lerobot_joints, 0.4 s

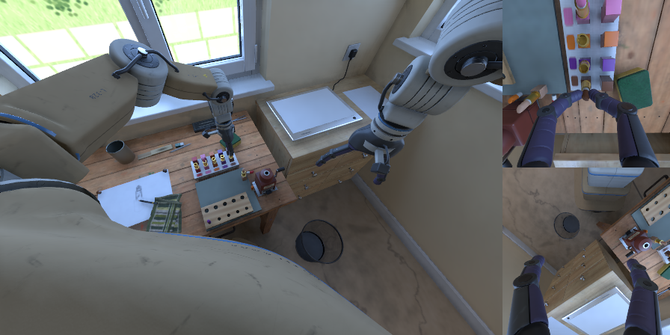R joints 109 11 -100 93 -83 17 81, 390 -124 298, 0 0 -100, 0 100 0, 126, tips 0 -74 146, 0 74 147. L joints 86 20 -124 58 -56 16 -3, 475 289 90, -1 -3 -100, 73 69 -2, 6, tips 0 11 146, 0 -12 146. Torso joints 569. Base. Camera 84 27 675, 50 20 -84, 37 -93 0
{"right_j1.pos": 108.5, "right_j2.pos": 11.2, "right_j3.pos": -100.1, "right_j4.pos": 92.9, "right_j5.pos": -82.7, "right_j6.pos": 17.2, "right_j7.pos": 81.2, "right_grip.pos": 100, "right_thumb_x.pos": 0.0, "right_thumb_y.pos": -74.4, "right_thumb_z.pos": 146.1, "right_index_x.pos": 0.0, "right_index_y.pos": 73.6, "right_index_z.pos": 146.7, "left_j1.pos": 85.9, "left_j2.pos": 19.8, "left_j3.pos": -124.0, "left_j4.pos": 57.5, "left_j5.pos": -56.0, "left_j6.pos": 15.6, "left_j7.pos": -2.9, "left_grip.pos": 5, "left_thumb_x.pos": 0.0, "left_thumb_y.pos": 10.7, "left_thumb_z.pos": 146.0, "left_index_x.pos": 0.0, "left_index_y.pos": -12.3, "left_index_z.pos": 146.4, "t1.pos": 569.2, "forward.pos": 0.0, "left.pos": 0.0, "turn_left.pos": 0.0}

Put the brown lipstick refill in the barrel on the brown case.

{"right_j1.pos": 108.5, "right_j2.pos": 11.2, "right_j3.pos": -100.1, "right_j4.pos": 92.9, "right_j5.pos": -82.7, "right_j6.pos": 17.2, "right_j7.pos": 81.2, "right_grip.pos": 100, "right_thumb_x.pos": 0.0, "right_thumb_y.pos": -74.4, "right_thumb_z.pos": 146.1, "right_index_x.pos": 0.0, "right_index_y.pos": 73.6, "right_index_z.pos": 146.8, "left_j1.pos": 85.3, "left_j2.pos": 19.6, "left_j3.pos": -124.1, "left_j4.pos": 56.9, "left_j5.pos": -55.5, "left_j6.pos": 15.5, "left_j7.pos": -3.1, "left_grip.pos": 0, "left_thumb_x.pos": 0.0, "left_thumb_y.pos": -3.2, "left_thumb_z.pos": 139.1, "left_index_x.pos": 0.0, "left_index_y.pos": 6.6, "left_index_z.pos": 137.4, "t1.pos": 569.2, "forward.pos": 0.0, "left.pos": 0.0, "turn_left.pos": 0.0}
